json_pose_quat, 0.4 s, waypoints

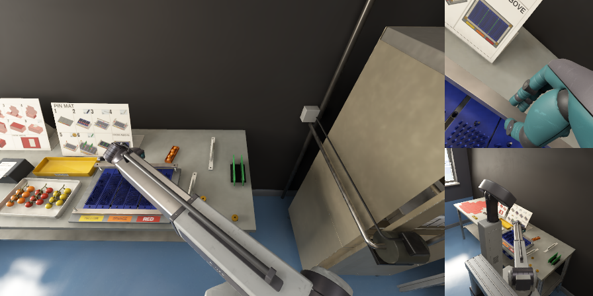R 640 630 79, -1 2 -100, 100 3 -1, 16, tips 15 31 121, 23 62 123, 7 62 122, -8 29 70, -17 29 64. Base. Head 1 46. Camera 35 176 832, 70 2 -72, 3 -100 0
{"arm": {"position": [0.640, 0.630, 0.079], "rotation": [0.012, -0.698, -0.716, -0.005], "gripper": 0.016, "thumb": [0.015, 0.031, 0.121], "index": [0.023, 0.062, 0.123], "middle": [0.007, 0.062, 0.122], "ring": [-0.008, 0.029, 0.070], "little": [-0.017, 0.029, 0.064]}, "base": [0.000, 0.000, 0.000], "head": [0.025, 0.800]}

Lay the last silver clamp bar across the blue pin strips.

{"arm": {"position": [0.639, 0.630, 0.077], "gripper": 0.001, "thumb": [0.019, 0.060, 0.107], "index": [0.021, 0.046, 0.118], "middle": [0.006, 0.047, 0.115], "ring": [-0.008, 0.029, 0.067], "little": [-0.015, 0.030, 0.066]}, "head": [0.027, 0.800]}
